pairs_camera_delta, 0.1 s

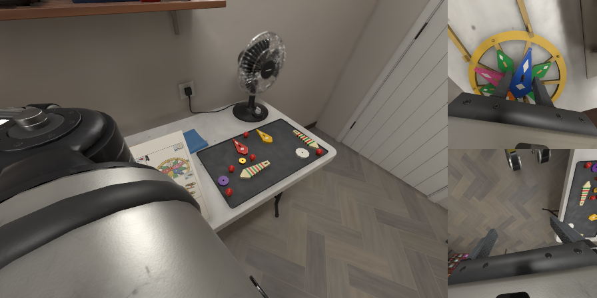R 338 52 135, 0 70 72, -66 -54 52, 110. L -472 57 574, 0 70 71, -13 71 -69, 43. Base. Head 49 46. Camera 1272, 0 -70 -72

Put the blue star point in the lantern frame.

R: position x=+0 y=+1 z=+0 rotation rx=+0.0 ry=+0.0 rz=+0.0 | L: position x=+1 y=+7 z=+6 grip=-10 | head pan=-0.1 tilt=+0.0
